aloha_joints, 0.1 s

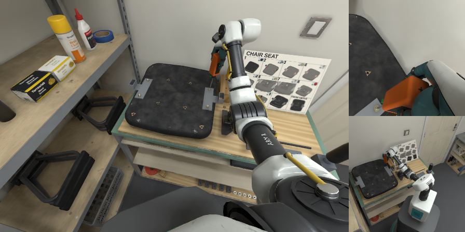R joints 53 28 71 25 -86 -2, 625 -455 270, 4 3 -100, 99 -13 3, 36, tips 10 18 124, 23 67 125, 6 71 125, -10 43 56, -22 42 51. Torso joints 381. Base. Head -20 50. Camera 73 -31 677, 59 -22 -78, -34 -94 0
[0.922, 0.496, 1.247, 0.429, -1.503, -0.027, 0.37, 0.010, 0.018, 0.124, 0.023, 0.067, 0.125, 0.006, 0.071, 0.125, -0.010, 0.043, 0.056, -0.022, 0.042, 0.051, 0.381, 0.000, 0.000, 0.000, -0.348, 0.873]

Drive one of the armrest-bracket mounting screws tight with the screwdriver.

[0.918, 0.495, 1.245, 0.426, -1.498, -0.024, 0.21, 0.018, 0.053, 0.113, 0.021, 0.053, 0.120, 0.005, 0.055, 0.119, -0.010, 0.042, 0.057, -0.021, 0.041, 0.051, 0.381, 0.000, 0.000, 0.000, -0.347, 0.873]
